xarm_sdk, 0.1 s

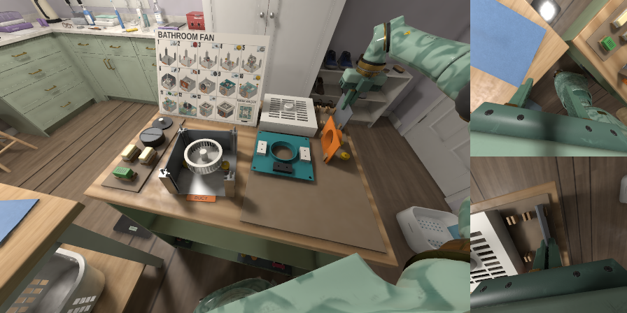R 561 -570 938, 0 0 -100, -49 -87 0, 3. L 399 401 1072, 0 0 -100, 0 -100 0, 60. Base. Head -17 50. Camera 184 -23 1266, 61 -19 -77, -29 -96 0
right.set_servo_cartesian([561.4, -569.7, 937.6, -179.9, -0.1, -29.4])
right.set_gripper_position(24)
left.set_servo_cartesian([399.1, 401.2, 1071.9, 179.9, 0.2, -0.2])
left.set_gripper_position(463)
base.move(0.0, 0.0, 0.0)
head.move(-16.9, 50.1)

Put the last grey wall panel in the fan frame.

right.set_servo_cartesian([561.9, -569.7, 945.0, -180.0, -0.1, -29.4])
right.set_gripper_position(2)
